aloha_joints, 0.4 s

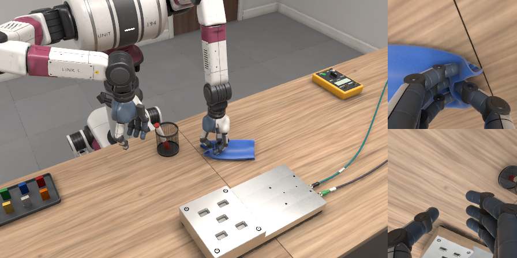R joints 117 38 71 110 -79 -78 -57, 510 -149 207, 0 1 -100, -57 82 0, 39, tips 0 -29 145, 23 28 147, 0 28 147, -23 27 147. L joints 129 -10 5 106 6 -14 65, 498 157 26, -1 -1 -100, -51 -86 1, 4, tips 0 11 144, 23 0 144, 0 -11 147, -23 0 145. Torso joints 177. Camera 1339 -414 920, -68 39 -62, 51 86 -1
[2.249, -0.182, 0.090, 1.850, 0.102, -0.240, 1.139, 0.03, 0.000, 0.011, 0.144, 0.023, 0.000, 0.144, 0.000, -0.011, 0.147, -0.023, 0.000, 0.145, 2.044, 0.660, 1.240, 1.917, -1.375, -1.361, -0.986, 0.31, 0.000, -0.029, 0.145, 0.023, 0.028, 0.147, 0.000, 0.028, 0.147, -0.023, 0.027, 0.147, 0.177]

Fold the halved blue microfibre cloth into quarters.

[2.284, -0.130, 0.100, 1.855, 0.092, -0.286, 1.111, 0.00, 0.000, -0.004, 0.137, 0.023, 0.003, 0.143, 0.000, -0.001, 0.144, -0.023, 0.005, 0.143, 2.044, 0.659, 1.239, 1.916, -1.375, -1.360, -0.987, 0.31, 0.000, -0.028, 0.145, 0.023, 0.028, 0.147, 0.000, 0.028, 0.147, -0.023, 0.027, 0.147, 0.177]
